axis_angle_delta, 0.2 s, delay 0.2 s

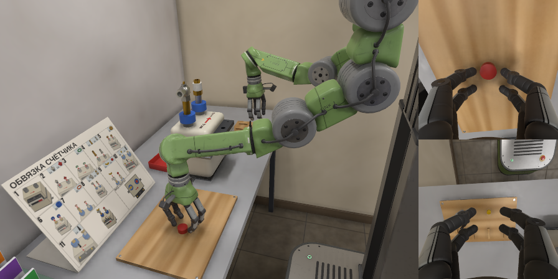R 426 -333 827, -10 -1 -100, 2 100 -2, 41, tips 18 -29 147, 18 29 146, -18 28 146, -18 -29 146. L 505 286 732, 0 0 -100, 99 -17 0, 42, tips 19 29 147, 18 -29 147, -18 -30 147, -18 30 147. Base. Camera 147 891 1370, 35 -81 -46, -93 -36 -7

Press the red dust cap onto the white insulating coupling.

right position: 0.0 0.0 0.0; gripper: 4.2; thumb: 0.0 0.1 0.0; index: 0.0 0.0 0.0; middle: 0.0 0.0 0.0; ring: 0.0 0.0 0.0
left position: 0.0 0.0 -0.5; rotation: 0.15 -0.97 -0.20 0.2; gripper: 1.2; thumb: 0.0 -1.5 -0.3; index: 0.0 1.8 -0.4; middle: 0.0 1.8 -0.4; ring: 0.0 -1.8 -0.4
base: 0.0 0.0 0.0
